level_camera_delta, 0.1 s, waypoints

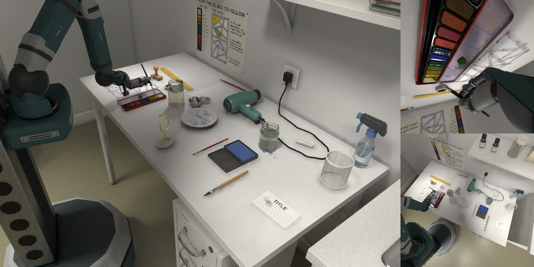R -243 648 1341, 86 1 51, -37 69 62, 3, tips 15 37 124, 24 54 126, 7 55 125. Base. Camera 717, 0 58 81, 100 -1 0

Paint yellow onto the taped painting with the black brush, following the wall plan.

R489500510500497500497t503514495i499493497m499493497 B500500500
